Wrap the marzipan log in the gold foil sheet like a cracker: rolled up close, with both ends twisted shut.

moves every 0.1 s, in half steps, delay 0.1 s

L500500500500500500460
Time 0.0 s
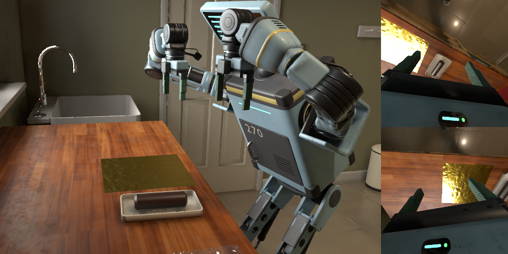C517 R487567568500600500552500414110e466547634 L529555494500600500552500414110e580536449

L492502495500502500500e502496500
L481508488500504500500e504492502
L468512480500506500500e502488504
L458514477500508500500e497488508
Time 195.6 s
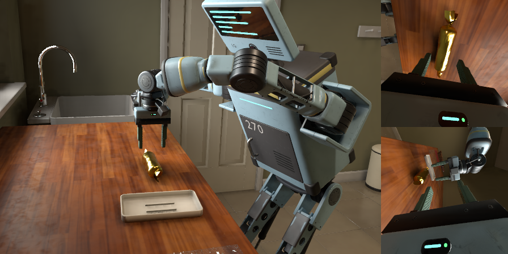C517 R463585580526500403503400501060e495568692 L471599530499600500403499474064e541530496

L514454483
L516454482
L516456482
L518458484
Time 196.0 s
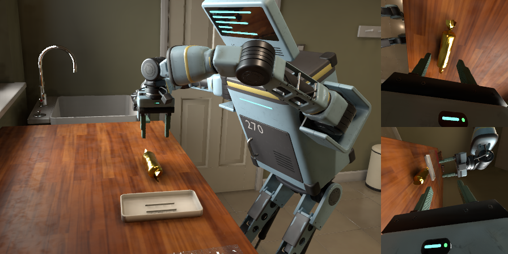C517 R463585580526500403503400501060e495568692 L474589526499600500403499474064e545524493

L518462484
L518466486
L515468488
L513472489
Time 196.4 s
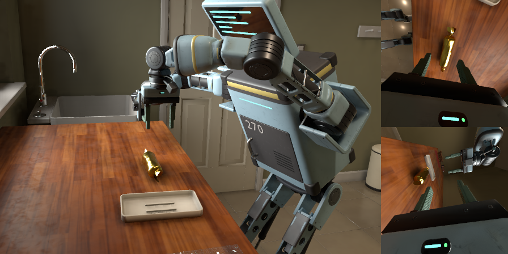C517 R463585580526500403503400501060e495568692 L478580523500600500403499474064e549520490

L511480489
L509486491
hold
L502498500
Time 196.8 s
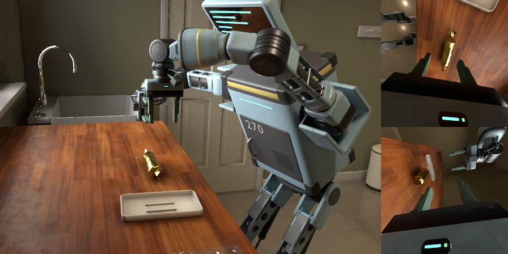C517 R463585580526500403503400501060e495568692 L480576521500600500403500474064e551518489

hold
hold
hold
hold
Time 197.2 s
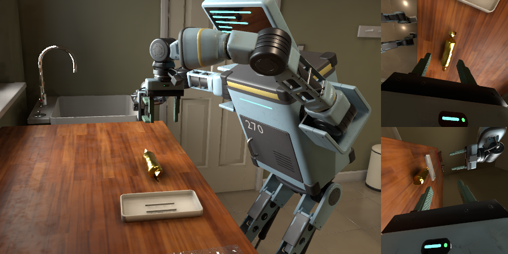C517 R463585580526500403503400501060e495568692 L481576521500600500403500474064e551518489

hold
hold
hold
hold
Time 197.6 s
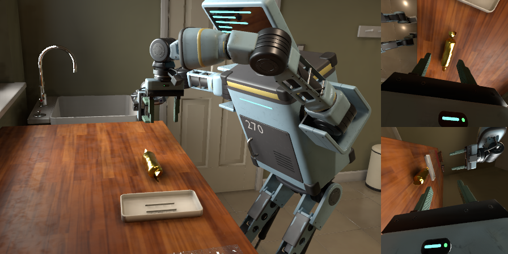C517 R463585580526500403503400501060e495568692 L481576521500600500403500474064e551518489

done
